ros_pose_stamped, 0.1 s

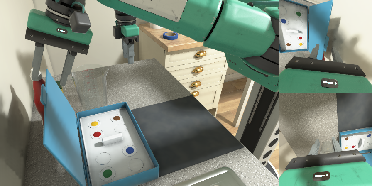R 577 -175 178, 0 0 -100, 8 100 0, 44. L 839 35 274, 42 -1 -91, 90 -9 42, 44. Base. Camera 825 453 485, -34 -75 -57, -90 43 -2
right_pose: {position: {x: 0.5765, y: -0.1746, z: 0.1777}, orientation: {x: -0.042, y: -0.999, z: 0.002, w: 0.001}}
right_gripper: {position: 0.0436}
left_pose: {position: {x: 0.8394, y: 0.0347, z: 0.2740}, orientation: {x: 0.721, y: 0.658, z: 0.155, w: 0.152}}
left_gripper: {position: 0.0442}
base: {forward: 0.0000, left: 0.0000, turn_left: 0.000}

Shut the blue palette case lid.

right_pose: {position: {x: 0.5766, y: -0.1748, z: 0.1783}, orientation: {x: -0.043, y: -0.999, z: 0.003, w: 0.002}}
left_pose: {position: {x: 0.8407, y: 0.0360, z: 0.2745}, orientation: {x: 0.720, y: 0.658, z: 0.157, w: 0.154}}
